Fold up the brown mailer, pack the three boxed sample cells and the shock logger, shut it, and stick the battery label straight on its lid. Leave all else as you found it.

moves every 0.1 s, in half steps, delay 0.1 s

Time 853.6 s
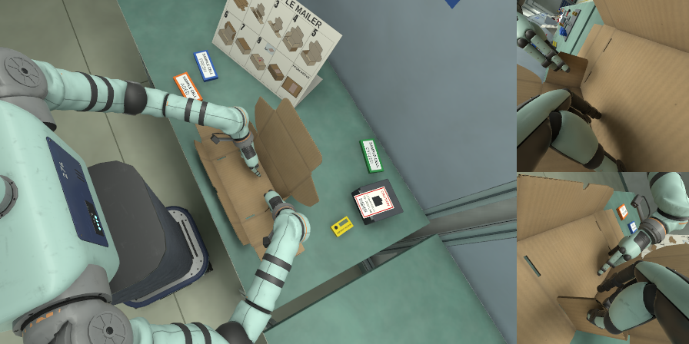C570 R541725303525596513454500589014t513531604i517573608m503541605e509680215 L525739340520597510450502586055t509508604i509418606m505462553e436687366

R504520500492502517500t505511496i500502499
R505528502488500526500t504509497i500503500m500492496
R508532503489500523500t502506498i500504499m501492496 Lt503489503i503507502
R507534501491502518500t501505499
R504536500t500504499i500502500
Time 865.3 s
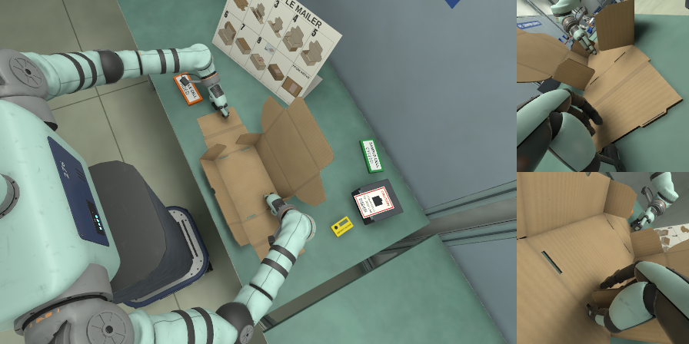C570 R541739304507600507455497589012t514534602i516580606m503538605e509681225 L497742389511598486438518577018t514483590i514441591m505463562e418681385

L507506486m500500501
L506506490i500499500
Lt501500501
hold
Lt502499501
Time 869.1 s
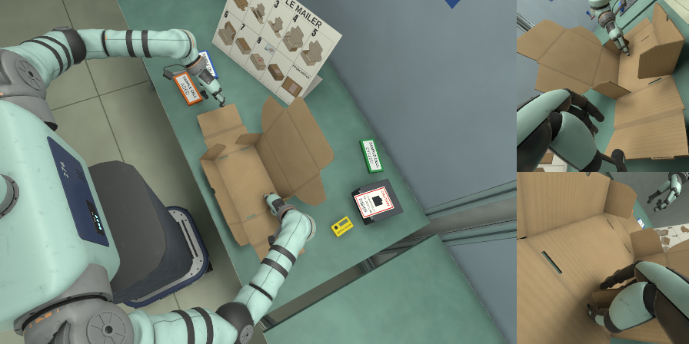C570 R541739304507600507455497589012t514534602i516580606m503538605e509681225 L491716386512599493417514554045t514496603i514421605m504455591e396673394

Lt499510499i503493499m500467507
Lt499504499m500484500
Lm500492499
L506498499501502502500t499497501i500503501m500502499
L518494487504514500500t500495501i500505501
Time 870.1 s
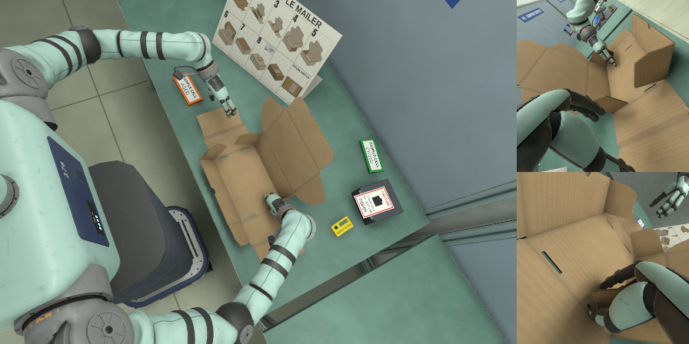C570 R541739304507600507455497589012t514534602i516580606m503538605e509681225 L498714379511599499433508574070t513502605i517419605m503419605e408672394

L538490464513534498500t500496500i500505500m500505500
L541490461513532498500t500496500i500505500m500505500
L551498449509520500500t500496500i500505500m500505500
L559508437503508501500t500496500i500505500m500505500
L553520439t500496500i500505500m500505500
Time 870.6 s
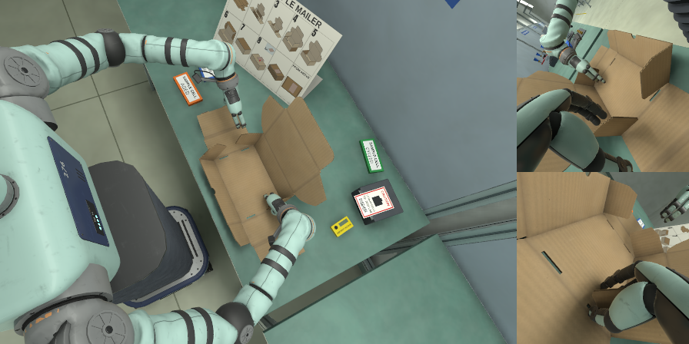C570 R541739304507600507455497589012t514534603i516580606m503538605e509681225 L510712368513599506457500590057t513496605i517427605m503426605e425671391

L541532452t500496500i500505500m500505500
L524548475t500496500i500505500m500505500
L508558494t500496500i500505500m500505500
L501556502t500496500i500505500m500505500
L499548503t500496500i500505500m500505500
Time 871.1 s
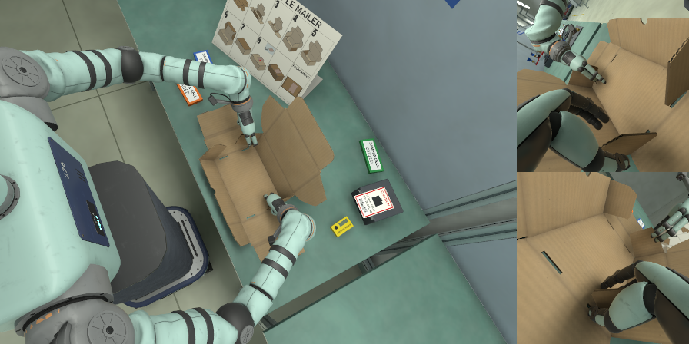C570 R541739304507600507455497589012t514534602i516580606m503538605e509681225 L519722358512599506458500591044t513490605i517435605m503434605e434675382

L501528502t500496500i500505500m500505500
L502510499t500495500i500505500m500505500
Lt500495500i500505500m500505500
L501500502t500495500i500505500m500505500
Lt500495500i500505500m500505500
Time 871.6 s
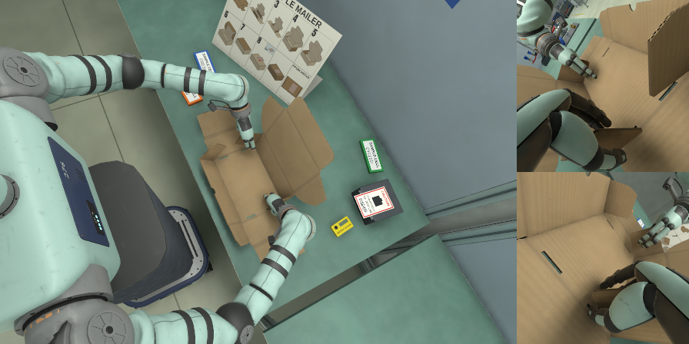C570 R541739304507600507455497589012t514534602i516580606m503538605e509681225 L519729358513599506457500590030t513484605i517442605m503442605e434678380

Lt500495500i500505500m500505500
Lt500495500i500505500m500505500
L503500501t500495500i500505500m500505500
Lt500495500i500505500m500505500
Lt500494500i500506500m500505500
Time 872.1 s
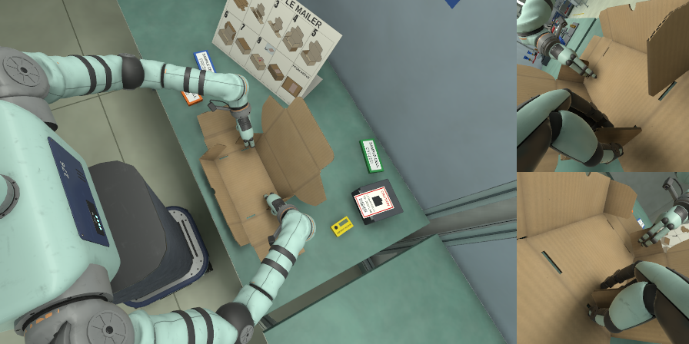C570 R541739304507600507455497589012t514534602i516580606m503538605e509681225 L519729358513599506457500590015t513477605i517450605m503449605e434678380

Lt500494500i500506500m500505500
Lt500494500i500505500m500505500
Lt500494500m500504500
Lt500495499i500504499m500502499
Lt501489496i500507497m500504497
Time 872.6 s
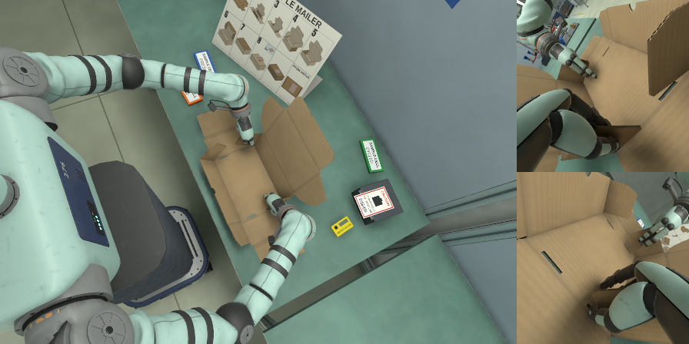C570 R541739304507600507455497589012t514534602i516580606m503538605e509681225 L519729358513599506457500590002t513470605i517457606m503455606e434678380

Lt502482492i499511494m501507495
Lt502482492i499511495
L501500502t502481492i499512495m500508496
hold
hold
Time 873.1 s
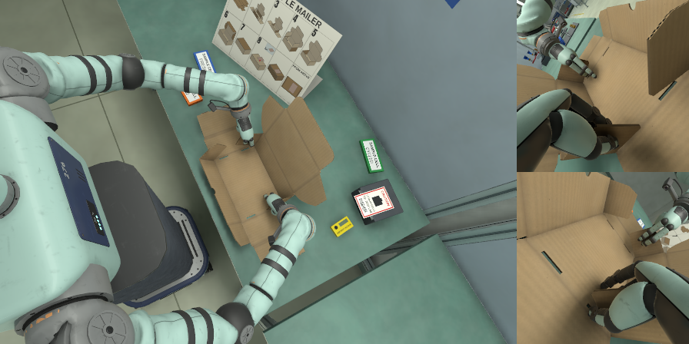C570 R541739304507600507455497589012t514534602i516580606m503538605e509681225 L519729358513599506457500590000t513468604i518459605m504455605e434678380

hold
Rt499495501m499504502
Rt499494500i501499500m500503500
Rt500493501m500503500
Rt500491501m500503500
Rt500491502m500504501
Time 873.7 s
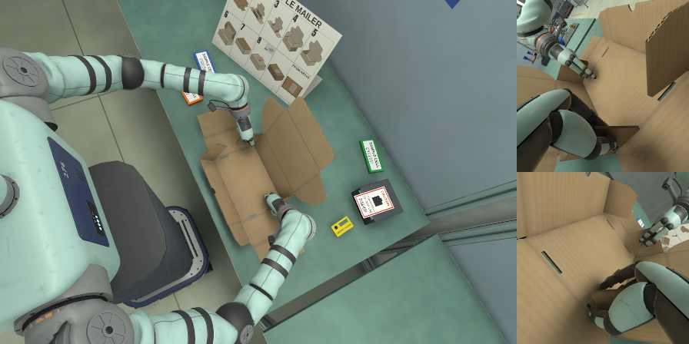C570 R541739304507600507455497589015t513532602i516580606m503541605e509681225 L518729358512599506458500591000t511469604i514459605m502456605e434678380

Rt500491502m499504502
Rt500491501m499505502
hold
hold
Rt501495502m499506503
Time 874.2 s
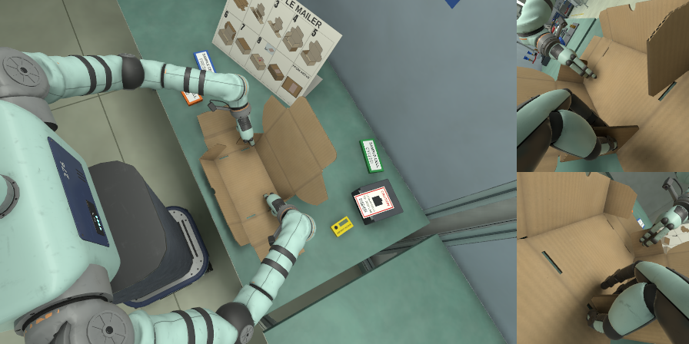C570 R541739303507600507455497589021t513527601i516580606m503542605e509681225 L519729358513599506457500591000t511468604i514459605m502456605e434678380

Rt501497502
Ri501499500
Rt501496502m500506503 L500502500
Rt501495502 L497508493t504483494m502507497
Rt501493502 L494514487t504484494i502511495
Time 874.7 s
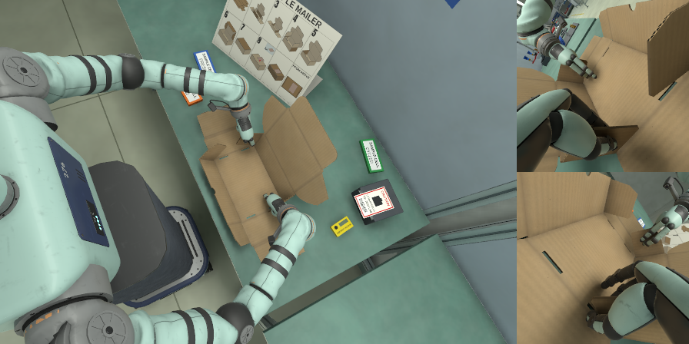C570 R541739303507600506455498589021t514528602i516581606m503543605e509681225 L518729357513599506457500591000t511468604i514459605m502456605e434678380

L493522486499500503500
L495530489498500505500i502510496m501505498
L499536494496500506500t503484494m500504498
L504540498496500506500
L503542501i499509496
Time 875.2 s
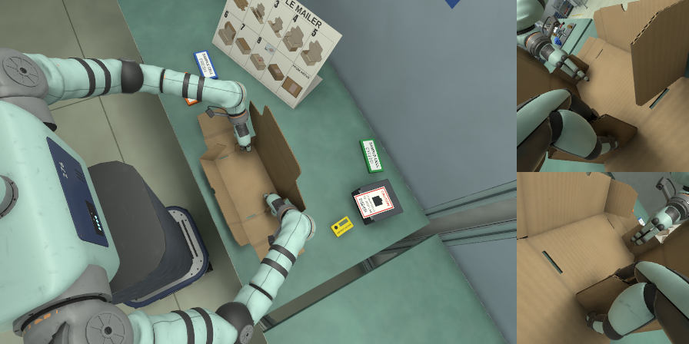C570 R541739303508600506455498589022t513527602i516581606m503543605e509681225 L517735354510599504458500591000t512469604i517459605m504458604e435680377

L503540501m500503499
L501530502
L501528502t502484494
hold
hold
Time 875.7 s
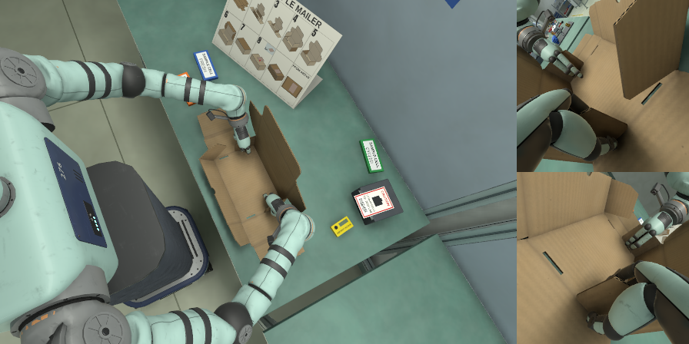C570 R541739303508599506455498589022t513527602i515580606m503543605e509681225 L516738354509599504458500591000t511469604i515459605m503457605e435681376

R504512498496504500500t501498501i501499500m499503501
R506496495496506500500t499500500i499500500m500499500
R507484497496504500500t500499500i500501500m500501500
R506468499t500499500i500502500
R500446496499506503500t500497500i500503500m500501499
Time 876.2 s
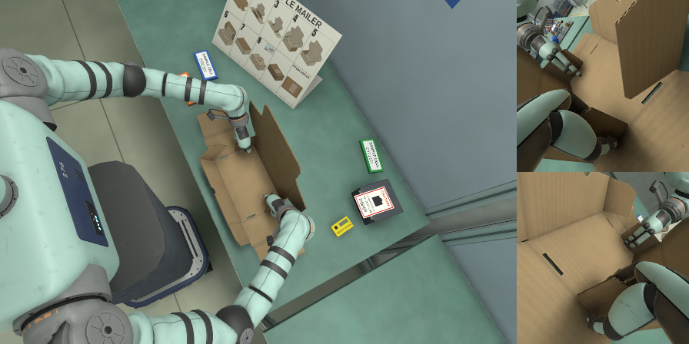C570 R541737303508600504457500591024t512527602i515581606m503545606e509681223 L517738354509600505457500590000t511469604i515459605m503457605e435681376

R496426491502510504500t500497500i500503500m500501499
R492416479513510498500t500487501i501505499m500510499
R490416465525510492500t500481502i502504499m500521498
R486436442530510488500t500483502i502503499m501527497
R483464422531510485500t500489501m501519499
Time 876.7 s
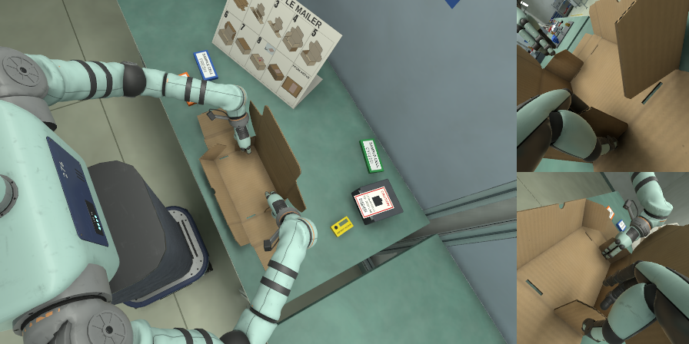C570 R539718298512599513465492593044t512515604i516587605m503557605e510677208 L517738354509600505458500591000t511468604i515459605m503457605e435681376

R481484409530510484500i501502499m501509500
R481494409526510485500m500502501e404514404
R491500443516506492500t500498500m500500501
R500502482505502497500i501502500
Ri501501500
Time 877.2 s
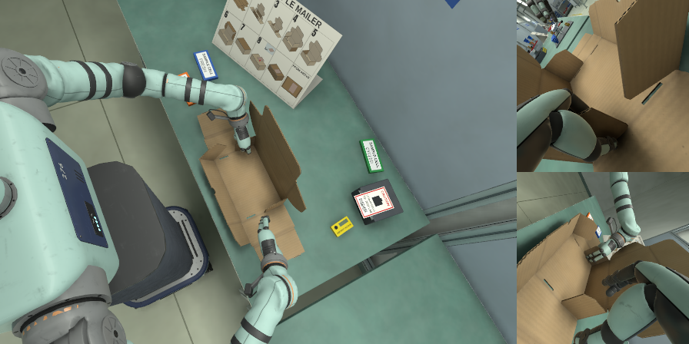C570 R534712277526590534470474592065t512504605i517585605m503576605e491680183 L517738354509599505457499590000t511469604i515459605m503457605e435681376

Ri500499500
Ri500497500
Ri500497500
Ri500497500
Rm500499500
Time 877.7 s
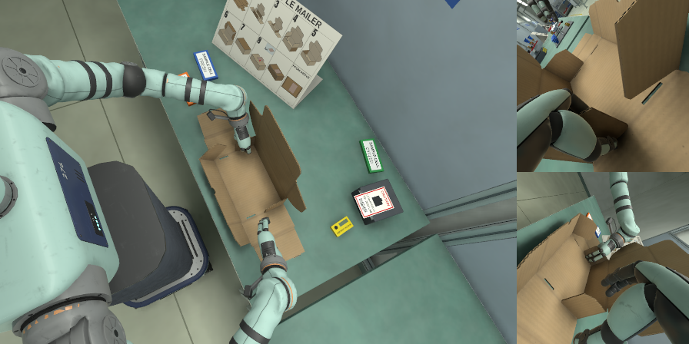C570 R534712277526590534471474592064t512503605i518583605m503576605e490680183 L517738354509600505457499591000t511469604i515459605m503457605e435681376

Rt500497500i498501500m500487496
Rt501492500i497505499m501469482
Rt501489499i496506499m501466467
Rt501490499i497505499m501477466
Rt500494499m501491479
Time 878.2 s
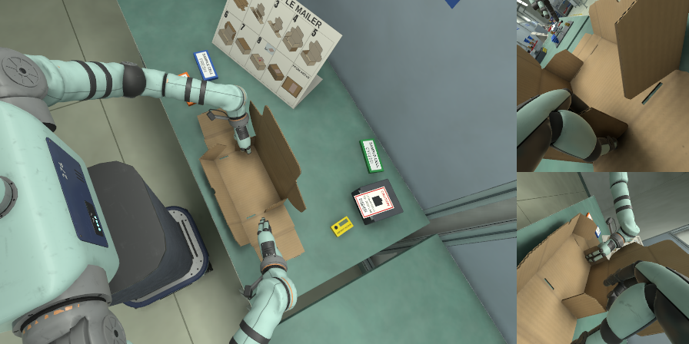C570 R534712277526590534471474592059t513492604i514589604m504539574e490680183 L517738354509600505457499591000t511469604i515459605m503457605e435681376

hold
Rm500499495
Rm500500496
hold
hold
hold
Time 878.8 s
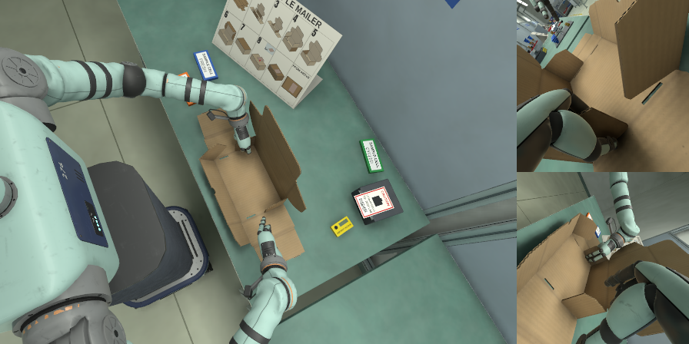C570 R534712277526590534470474592060t513489603i513588604m505537563e490680183 L517738354509600505457499591000t511469604i515459605m503457605e435681376

R504504500t500503501i500499500
R497526479502500495500t500509500i500495501
R488548457504500489500t500508500i500495501
R483554446506500488500t500505501i500497500
R481556447506500488500t500514502i500488501m500500498
R481558449505500487500t500501500i500502498m500499500
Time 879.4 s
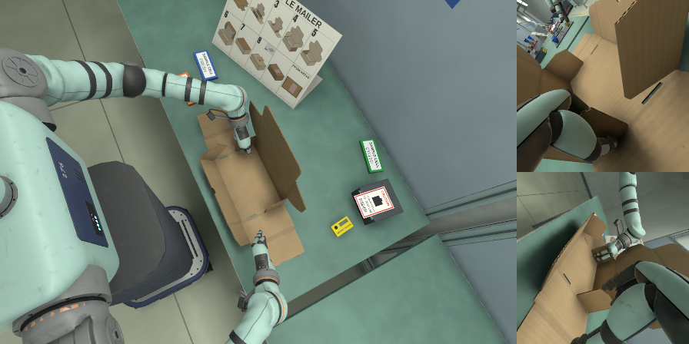C570 R530722266533587538468472591047t513498604i513578607m505537563e476683177 L517738354509600505457499591000t511469604i515459605m503457605e435681376

R478556453506500488500t500507500i500501500m500500499
R464552462t500515499i500490500m500500498
R453546480499500498500t500495499i500505498m500500501
R462530518t500498500i500502499m500500501
R480512551t500506499i500494500m500500499
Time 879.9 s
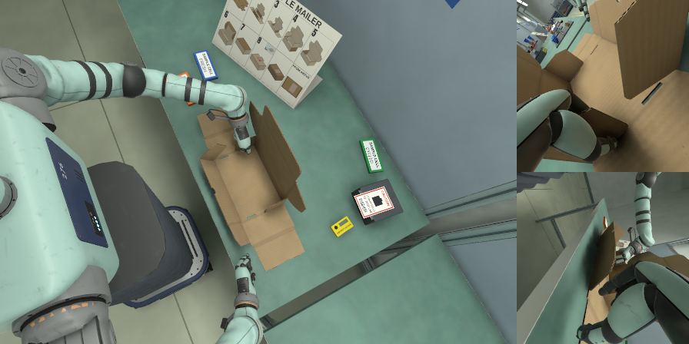C570 R521735256539583541466471590031t513510605i513570608m505537561e462686174 L517738354509600505457499590000t511469604i515459605m503457605e435681376

R509494560t500493499i500505498m500500501
R534480557m500500501e537516531
R542472555
R536468558i499507498
R523472567i499505498
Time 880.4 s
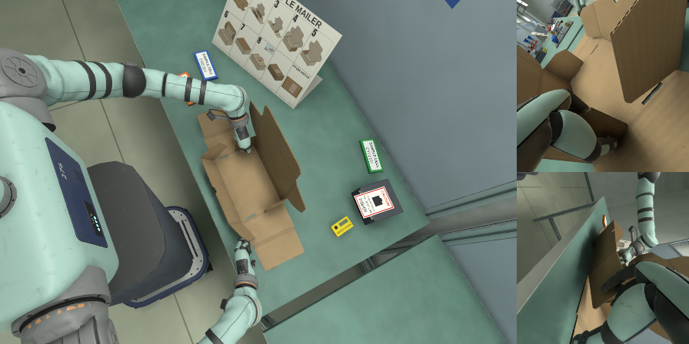C570 R524732271538583541466472590045t513499604i514578605m505536562e470690183 L517738354509600505457499591000t511469604i515459605m503458605e436681376

R503480572i499505499
R484492569i499505499
R470504563i499505499
R459516548e465528534
R455522535e455524526
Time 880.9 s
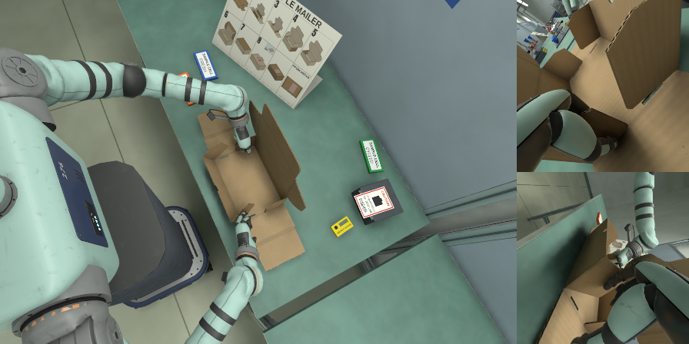C570 R521729287539583540466472590049t513498604i512581604m505537562e472695192 L517738354509600505457499591000t511469604i515459605m503458605e435681376

R470516521e471512514
R494506507i501500501e492502502
R525492492
R548480480i501499501
R554480464i501498501
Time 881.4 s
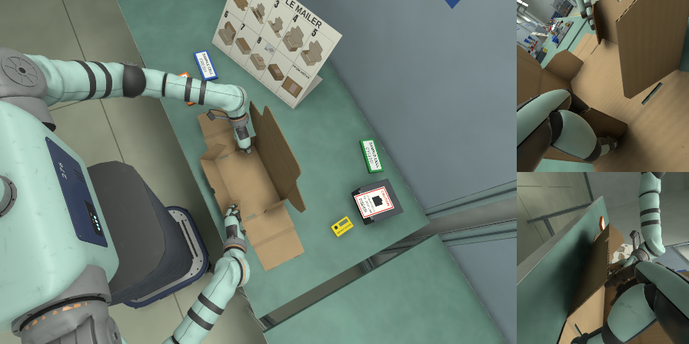C570 R516731291539583541466472590050t513498604i512584604m505537562e468697195 L517738354509600505457500591000t511469604i515459605m503457605e436681376

R549484450i501498500
R543488437i500498500
R534492437e501476460
R521496461e496488478
Re498496492
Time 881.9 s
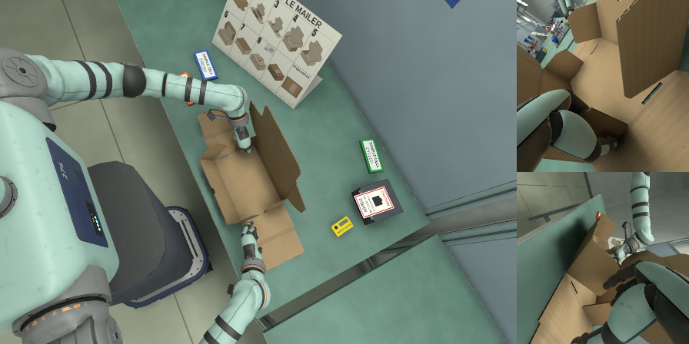C570 R527727276539583541466472590048t513498604i513581604m505537562e474690185 L517738354509600505457499591000t511469604i515459605m503457605e435681376

hold
hold
hold
R527500501493500514500t500501499i500497497
R547502497487500528500t500506494i500491490
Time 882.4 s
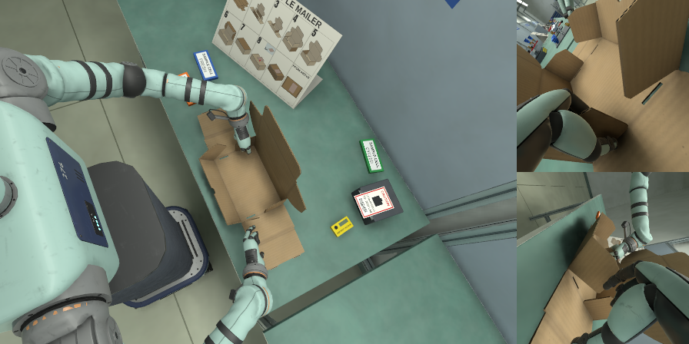C570 R528727275539583541466472590048t513498604i513581604m505537562e474690184 L517738354509600505457499591000t511469604i515459605m503457605e435681376

R555502499483500535500t500512487i500489487
R555502499484500536500i501490490
R554502497484500536500t500509492i501490496
R556502496485502534500t500507497i500497499
R558510488484502527500i500495500
